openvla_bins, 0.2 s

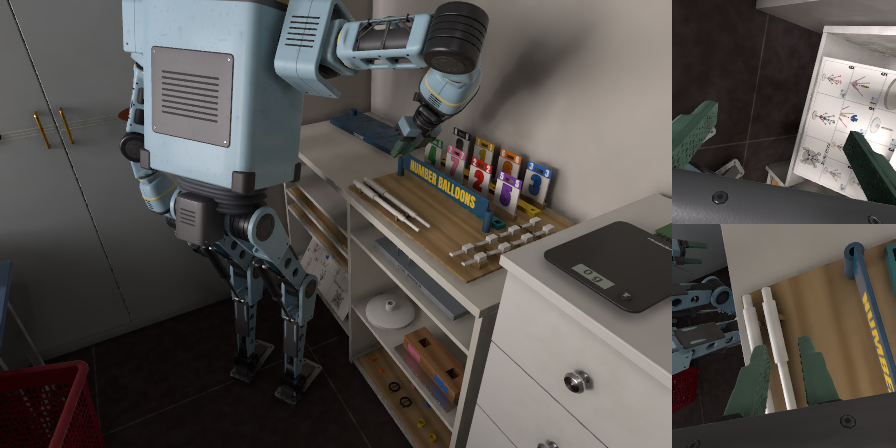R 179 -199 1240, -38 51 77, 87 -8 49, 26. L -449 81 1716, 48 45 75, 71 -70 -3, 110. Base. Camera 1435, -3 -84 -55

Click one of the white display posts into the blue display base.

124 163 116 142 132 115 60 128 128 128 128 128 128 255 128 128 128
